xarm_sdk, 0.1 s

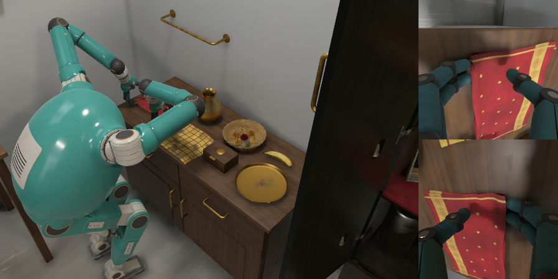R 455 148 28, 35 5 -93, -93 -13 -36, 50, tips 0 -34 146, 12 33 147, -12 33 147. L 416 376 29, 35 5 -93, 92 13 36, 50, tips 0 34 145, 12 -33 146, -12 -33 147. Base. Camera -191 -1200 1213, 41 62 -67, 83 -56 -1
right.set_servo_cartesian([454.7, 148.4, 28.5, -159.2, 0.0, -81.9])
right.set_gripper_position(338)
right.move_thumb(0.0, -34.2, 145.6)
right.move_index(11.5, 33.0, 146.8)
right.move_middle(-11.5, 33.0, 146.5)
left.set_servo_cartesian([416.5, 375.6, 29.0, 159.1, -0.1, 98.1])
left.set_gripper_position(338)
left.move_thumb(0.0, 34.3, 145.4)
left.move_index(11.5, -33.1, 146.5)
left.move_middle(-11.5, -32.7, 146.5)
base.move(0.0, 0.0, 0.0)

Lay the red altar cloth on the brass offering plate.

right.set_servo_cartesian([454.1, 147.2, 28.4, -160.6, 0.0, -81.9])
right.set_gripper_position(339)
right.move_thumb(0.0, -34.0, 145.8)
right.move_index(11.5, 33.2, 146.8)
right.move_middle(-11.5, 33.8, 146.6)
left.set_servo_cartesian([416.2, 375.6, 29.9, 160.5, 0.0, 98.1])
left.set_gripper_position(342)
left.move_thumb(0.0, 34.5, 145.4)
left.move_index(11.5, -33.6, 146.5)
left.move_middle(-11.5, -33.1, 146.6)
